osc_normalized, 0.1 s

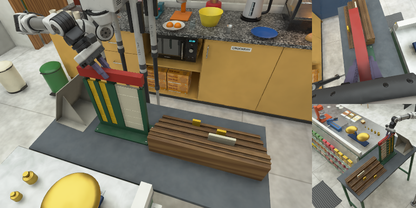R 628 249 362, 1 56 -83, 100 -1 0, 26. Base. Camera 1144 651 803, -65 -26 -71, -32 95 -6

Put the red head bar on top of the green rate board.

[0.000, -0.001, -0.010, 0.000, 0.000, 0.000, 1.00, 0.000, 0.000, 0.000]
